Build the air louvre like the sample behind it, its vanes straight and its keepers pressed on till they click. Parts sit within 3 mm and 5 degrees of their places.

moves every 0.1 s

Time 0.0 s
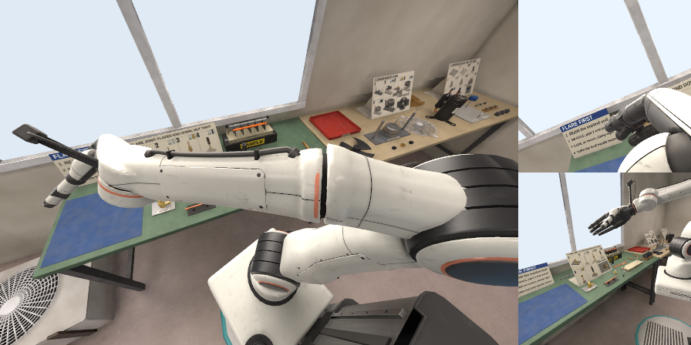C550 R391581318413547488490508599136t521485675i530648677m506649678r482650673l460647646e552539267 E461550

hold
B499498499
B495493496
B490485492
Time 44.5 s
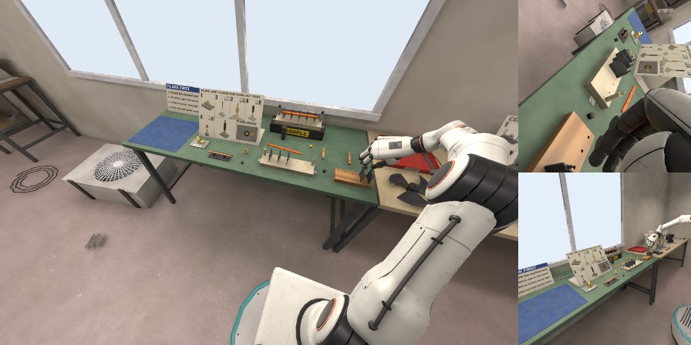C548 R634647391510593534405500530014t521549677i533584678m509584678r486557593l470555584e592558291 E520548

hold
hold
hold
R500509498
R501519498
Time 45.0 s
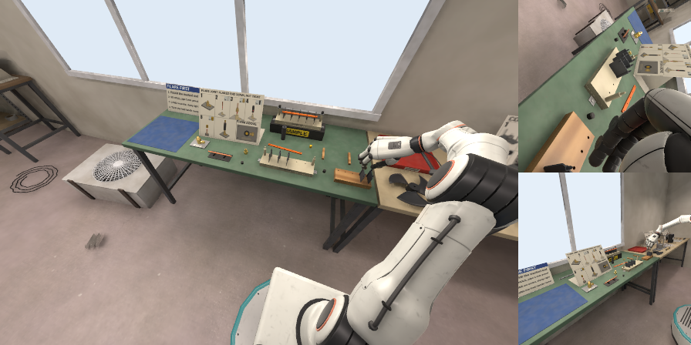C548 R634649391511593534405500530014t521549677i533584678m509584678r486557593l470555584e592559291 E520548

R501523499
R499519499
R498516499
R498513500
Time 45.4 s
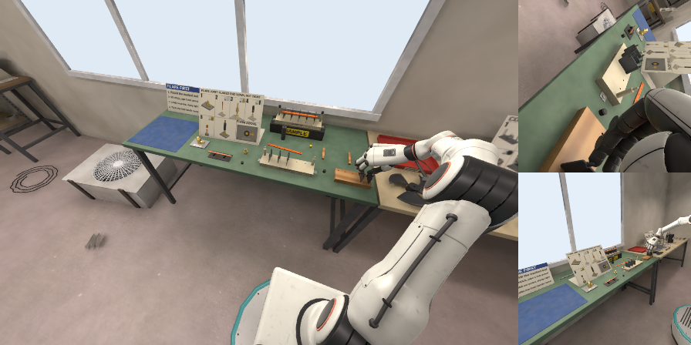C548 R634657390510593534405500530014t521549677i533584678m509584678r486557593l470555584e594561292 E520548

R499507500
R499502499
hold
hold
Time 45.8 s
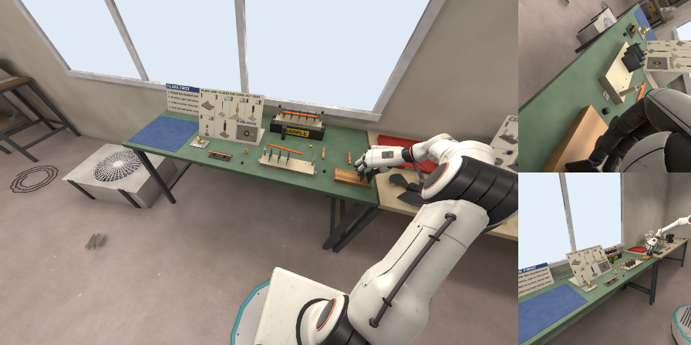C548 R634660391511593534405500530014t521549677i533584678m509584678r486557593l470555584e594562293 E520548

Rt500503500i500497500m500497500
Rt500505500i500495500m500495500
Rt500505500i500494500m500495500
Rt500505500i500494500m500495500
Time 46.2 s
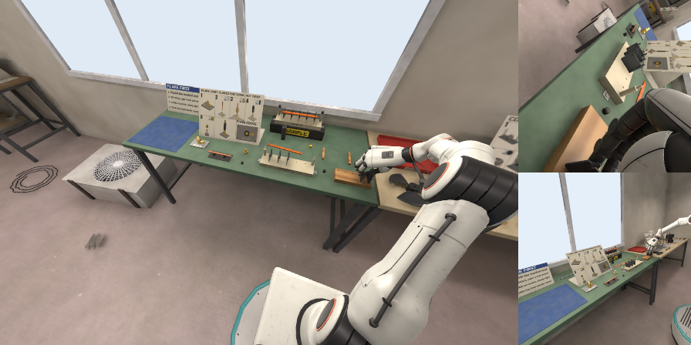C548 R634660391511593534405500530005t521553677i533579678m509579678r486557593l470555584e594562293 E520548

Rt500505500i500494500m500495500
Rt500505500m500495500
Rt501505498i499497498m500498498
Rt501511496i499495497m499497497r500501496l501501497
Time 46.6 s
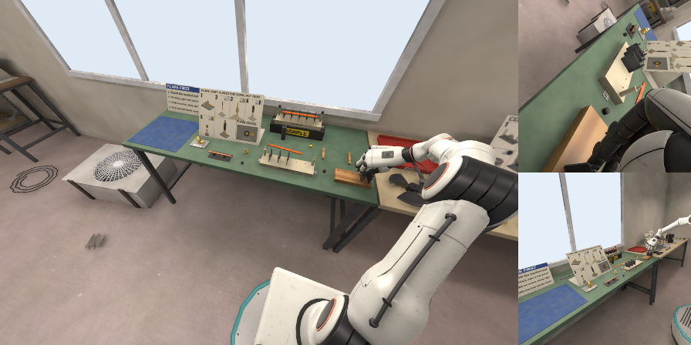C548 R634660391510593534405500530000t521556677i533575678m509576678r486557593l470555584e594562293 E520548

R499498499t502515494i498493497m499494496r500500496l501501496
R497489500r500500496
R493480501i498492497m500493497r500500496l501501497
R483478504r500500496l501501497
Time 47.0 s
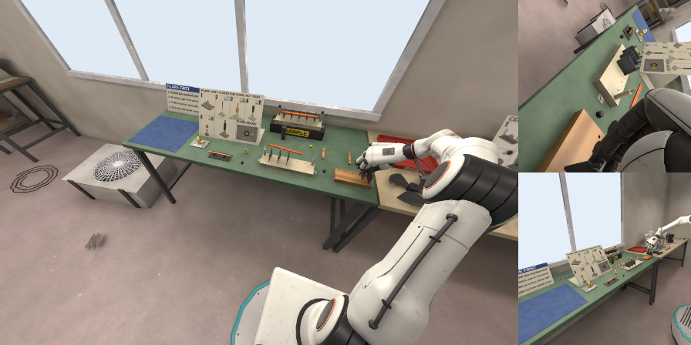C548 R632655391511593535405500530000t521557676i533575678m509576677r486557587l470557579e592560292 E520548

R473482507r500501496l500501497
R466484511500500501500r500501496l500500497
R463484511r500501496l500501497
R461484511501500502500
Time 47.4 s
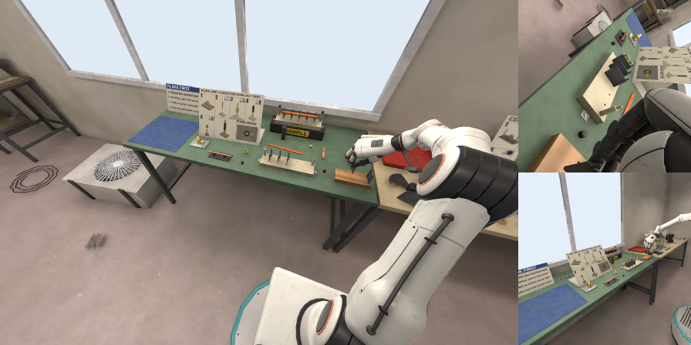C548 R617648396510593534405499530000t521557676i533575678m509576677r486558582l470558575e585554291 E520548

R459483511r499501497l500501497
R457483512
R455482513500501502500r499502498l500501498
R454483514
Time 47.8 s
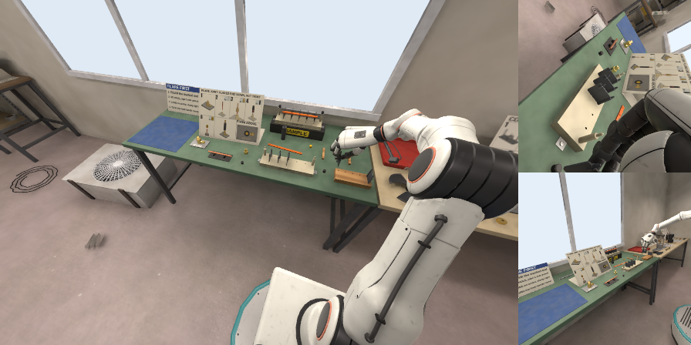C548 R599641402508594534405497532000t521557676i533575678m509576677r486559580l469559572e577549290 E520548

R452483514501500502500
R451485514501500502500
R452486514502500502500
R452491514502500502500
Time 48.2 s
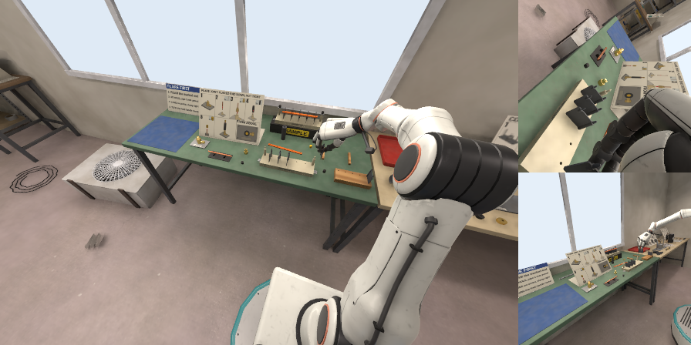C548 R578635409507593535405495532000t521557676i533575678m509576677r486560579l469560572e568546289 E520548

R453496513501500502500
R455505513501500502500
R458514512501500502500
R468527508501500502500
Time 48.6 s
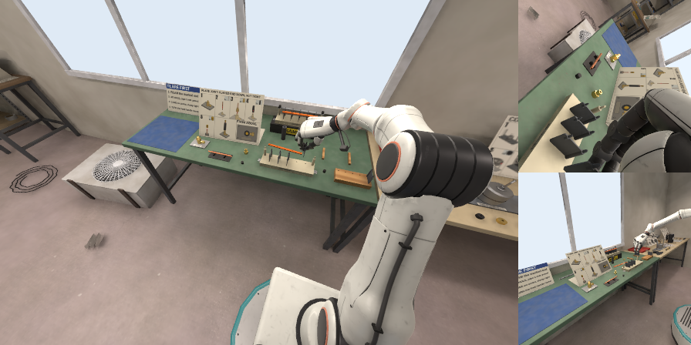C548 R559639415505593535406493532000t521557676i533575678m509576677r486560579l469560572e562546292 E520548

R479535505
R491534502
R497527500
R501515499
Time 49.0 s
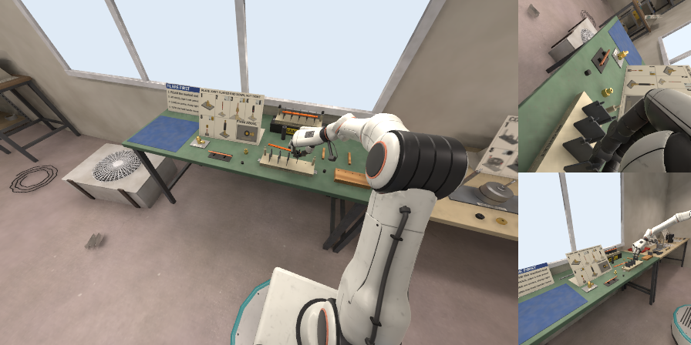C548 R554653416504593536406492532000t521557676i533575678m509576677r486560579l469560572e561549296 E520548

hold
hold
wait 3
R501499499
R502499499
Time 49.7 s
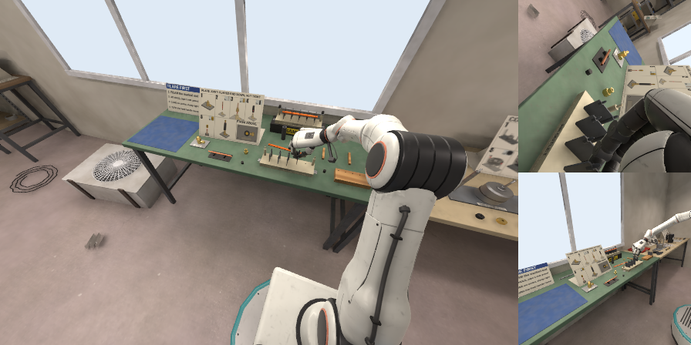C548 R555653416504593536406492532000t521557676i533575678m509576677r486560579l469560572e562549297 E520548

hold
hold
hold
R498502499500501499500
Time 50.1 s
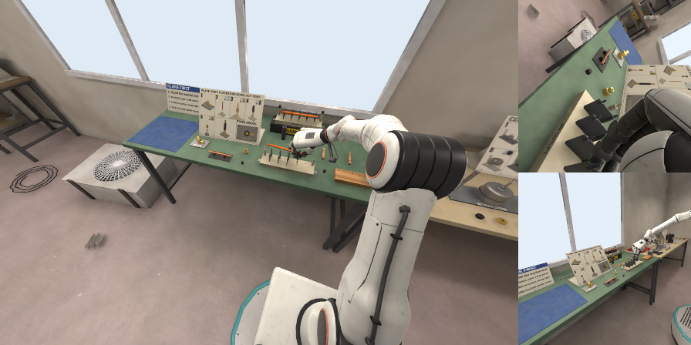C548 R555653416504593536406492532000t521557676i533575678m509576677r486560579l469560572e562549297 E520548

R497506499500502498500
R497507499
R499505499
R500505499
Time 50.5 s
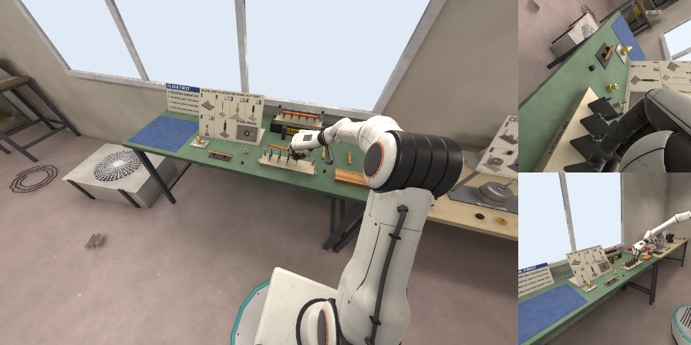C548 R554656416507593536406494534000t521557676i533575678m509576677r486560579l469560572e561549297 E520548

R500506499
R500507499
R500507499
R501505499
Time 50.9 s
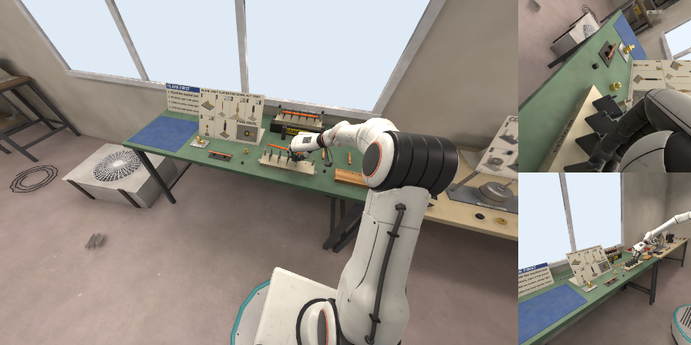C548 R554659416506593536406494534000t521557676i533575678m509576677r486560579l469560572e561550298 E520548

hold
hold
R500498498
Rt501510497i499495499m499495498r500501500
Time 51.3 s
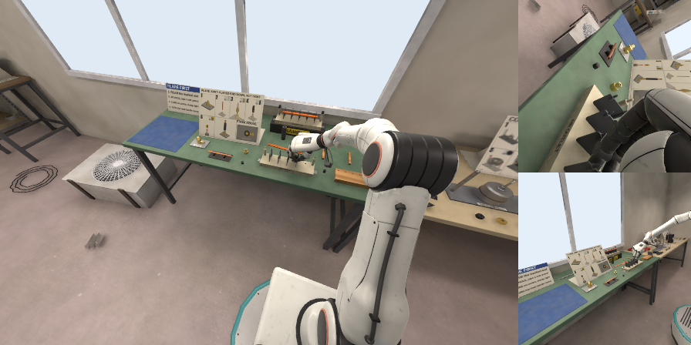C548 R554660416506593536406493534000t521557676i533575678m509576677r486560579l469560572e561551298 E520548

Rt500504499i500498499m500498499
Rt500499500i500500499m500501500r500499500
Rt500499500i500501500r500499500
Rt500499500i500502500m500502500
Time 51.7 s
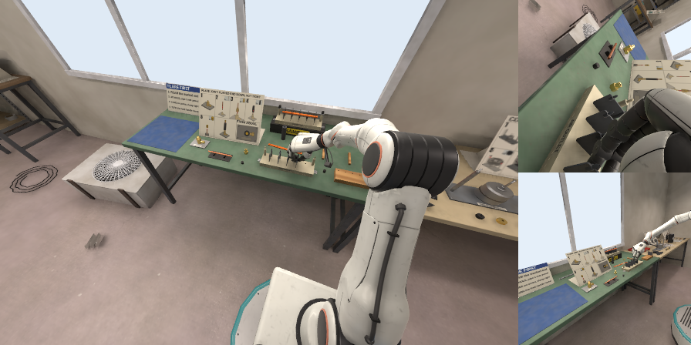C548 R554660416506593536406493534001t521554677i534576678m509578678r486559580l469560572e561550298 E520548

Rt500498500i500503500m500502500
Rt500494500i500507500m500506500r500500502l500499502
Rt500495500r500497504
Rr500498508l501497507
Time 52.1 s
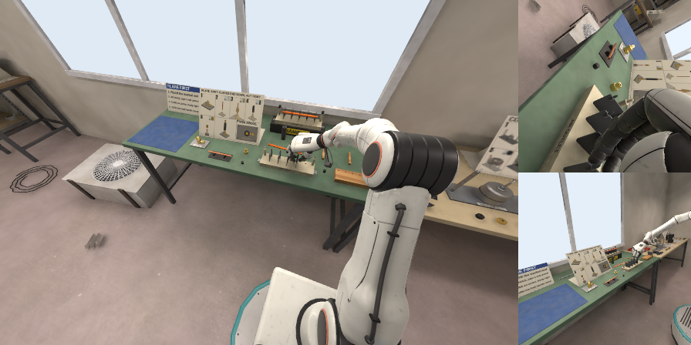C548 R554660416506593536406493534013t521549677i534583678m509584678r486557583l469558574e561551298 E520548

Rr500499506l501498504
R501497499r500500504l501498507
R503484498r500500503l501499506
R507471497r500500503
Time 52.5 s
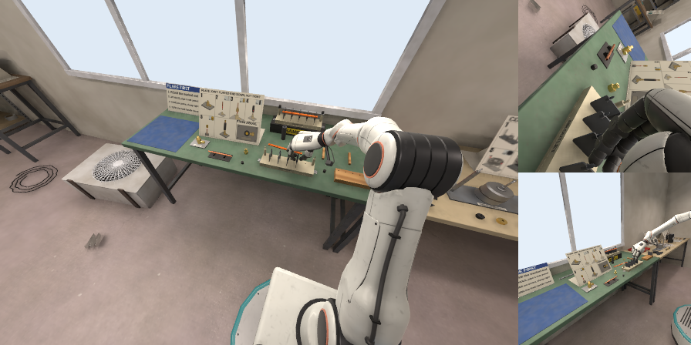C548 R555656416506593536406493534013t521549676i534584678m509584678r486557590l470555583e561550297 E520548

R523469492r500500503
R540475487500499499500r500500503l500500501
R550483484r500500503
R552489484499499499500
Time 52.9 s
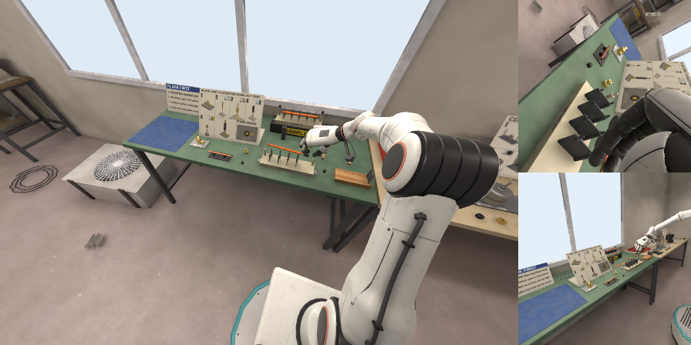C548 R571646411507593537406494533013t521549676i534584678m509584678r486557593l469555584e565547292 E520548

R553494483
R553496483498500499500
R553498483
R552499483499500498500
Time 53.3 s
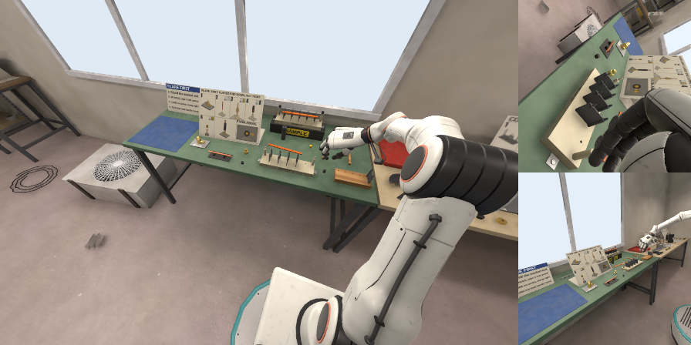C548 R594645404507593536405495532013t521549676i534584678m509584678r486557594l469555584e573548290 E520548

R553500483499499498500
R552500483
R551501484499500498500
R549500484499500498500
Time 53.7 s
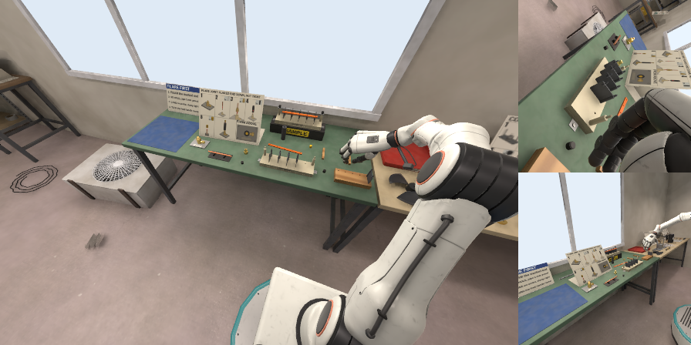C548 R616645397509593536405497531013t521549676i534584678m509584678r486557594l469555584e582552290 E520548

R546500485
R545501486499500499500
R543502486499500498500
R539502487
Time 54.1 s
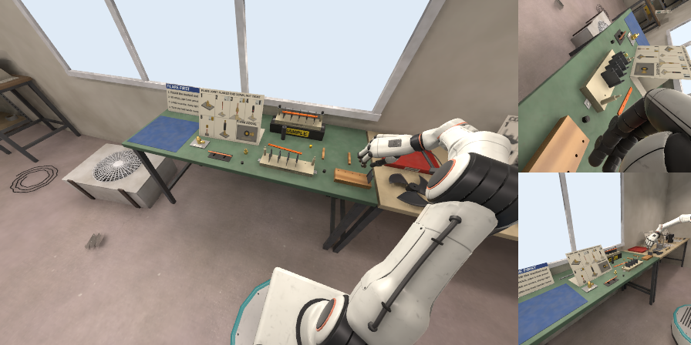C548 R634645391510593535405499530013t521549676i534584678m509584678r486557594l469555584e591557290 E520548

R531504489
R523507492500499499500
R511505496
R503501499
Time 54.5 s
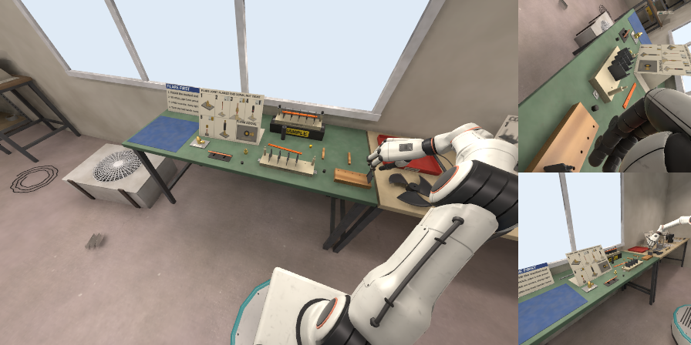C548 R643647388510593535404499529013t521549676i534584678m509584678r486557594l469555584e597562291 E520548

R499499500499501499500
R499499499
hold
hold
hold
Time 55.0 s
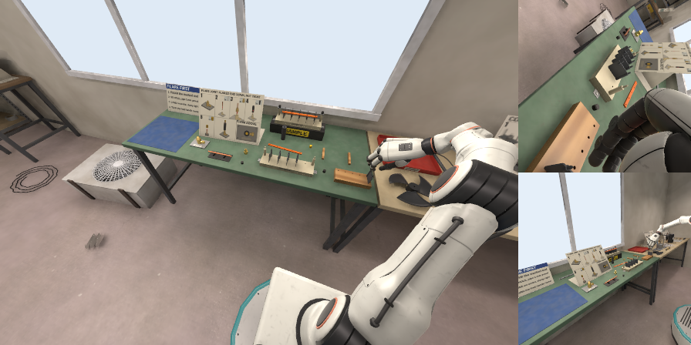C548 R643647388511593534405500530013t521549676i534584678m509584678r486557594l469555584e597562291 E520548

R499499500
R498499500
hold
hold
hold
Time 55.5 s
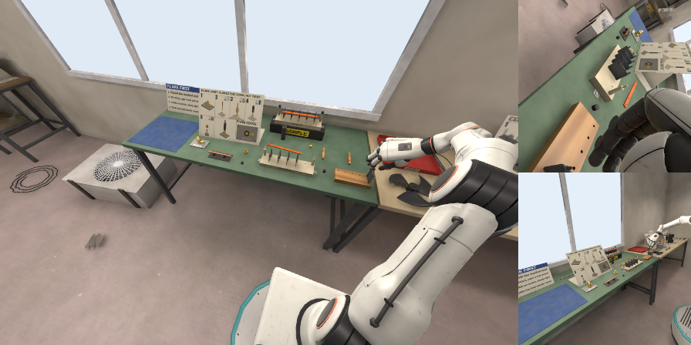C548 R642647388511593534405500530013t521549676i534584678m509584678r486557594l469555584e596562291 E520548

R500509499
R501519498
R501522498
R499518499
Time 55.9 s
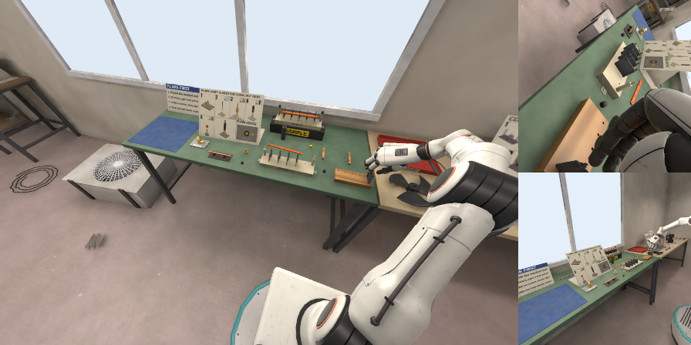C548 R643654388510593534405500530013t521549676i534584678m509584678r486557594l469555584e598564292 E520548

R498515500
R498513500
R498508499
hold
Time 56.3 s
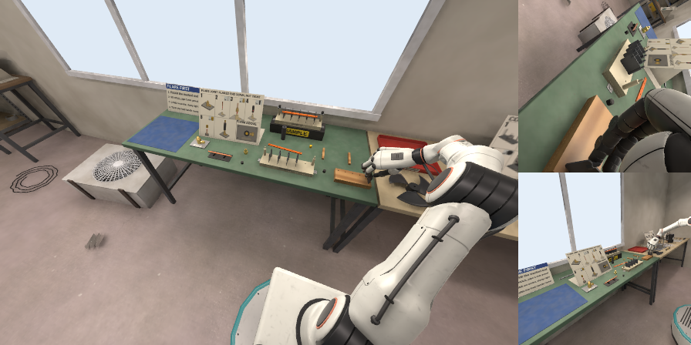C548 R642660388511593534405500530013t521549676i534584678m509584678r486557594l469555584e598565292 E520548

hold
hold
Rt500503500i500497500m500497500
Rt500505500i500495500m500495500
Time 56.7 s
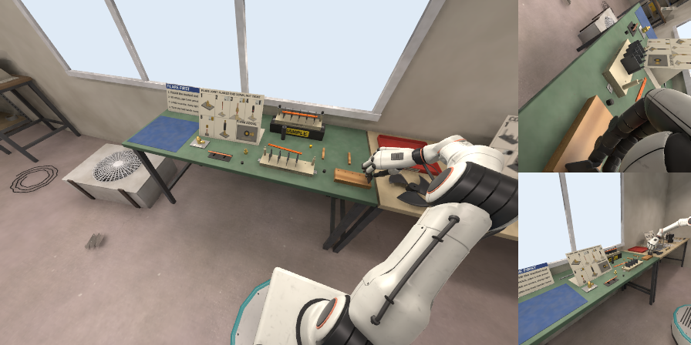C548 R642660388511593534405500530010t521551677i534582678m509582678r486557594l469555584e598565292 E520548

Ri500495500m500495500
Rt500504500i500494500m500495500
Rt500504500i500494500m500495500
Rt500504500m500495500
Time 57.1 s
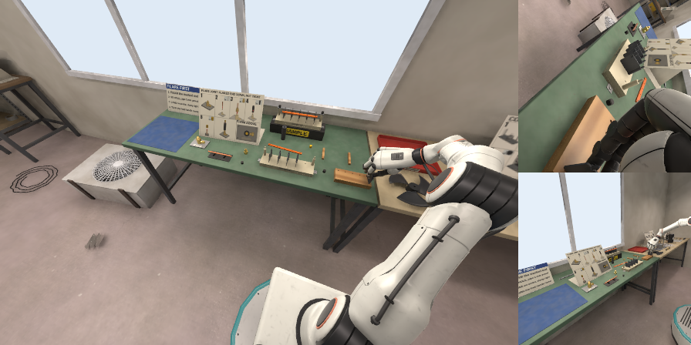C548 R642660388511593534405500530000t521554677i534576679m509576678r486557594l469555584e598565292 E520548

Rt501503499i499498499m499499499
Rt501509497i499497498m499497498r500501497l501500498
Rt502515494i498494497m499495496r500500496l501501496
Rm500493497r500500496
